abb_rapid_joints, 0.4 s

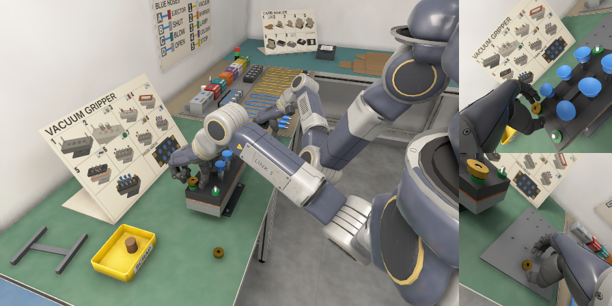R joints 12 28 52 88 13 -92 -68, 429 -461 854, 0 0 -100, 99 11 0, 37, tips 15 21 124, 24 73 125, 6 72 125, -10 41 66, -21 39 59. L joints -75 45 55 87 -40 -75 3, 498 -76 933, 0 0 -100, -98 17 0, 35, tips 15 -22 124, 24 -72 126, 6 -72 125, -10 -40 66, -22 -39 58. Torso joints 615. Base. Camera 194 401 1411, 32 -75 -57, -92 -40 0
T_ROB_R: MoveAbsJ [11.8,28.2,52.5,88.4,12.6,-92.1,-67.6], vmax, fine, tool0;
T_ROB_R: g_MoveTo 36.6;
T_ROB_R: Set_thumb [14.8,21.1,124.1];
T_ROB_R: Set_index [23.8,73.0,124.9];
T_ROB_R: Set_middle [6.2,72.4,125.0];
T_ROB_R: Set_ring [-9.7,40.6,66.1];
T_ROB_R: Set_little [-20.9,39.4,59.3];
T_ROB_L: MoveAbsJ [-74.7,45.3,55.2,87.2,-40.3,-74.9,2.7], vmax, fine, tool0;
T_ROB_L: g_MoveTo 35.2;
T_ROB_L: Set_thumb [15.2,-21.9,124.1];
T_ROB_L: Set_index [24.1,-71.8,125.6];
T_ROB_L: Set_middle [6.1,-72.3,125.4];
T_ROB_L: Set_ring [-9.7,-39.7,65.6];
T_ROB_L: Set_little [-21.6,-39.3,57.9];
Set_torso [614.9];
Set_base [0.0,0.0,0.0];

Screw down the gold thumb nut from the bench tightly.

T_ROB_R: MoveAbsJ [11.8,28.2,52.4,88.4,12.6,-92.1,-67.5], vmax, fine, tool0;
T_ROB_R: g_MoveTo 36.5;
T_ROB_R: Set_thumb [14.5,21.2,124.8];
T_ROB_R: Set_index [23.8,72.9,124.9];
T_ROB_R: Set_middle [6.3,72.5,124.9];
T_ROB_R: Set_little [-21.1,39.5,59.1];
T_ROB_L: MoveAbsJ [-73.7,55.2,52.1,67.5,-74.5,-86.0,59.9], vmax, fine, tool0;
T_ROB_L: Set_thumb [15.0,-22.0,124.1];
T_ROB_L: Set_index [24.1,-71.9,125.6];
T_ROB_L: Set_middle [6.0,-72.5,125.3];
T_ROB_L: Set_ring [-9.7,-39.8,66.1];
T_ROB_L: Set_little [-21.5,-39.4,59.1];
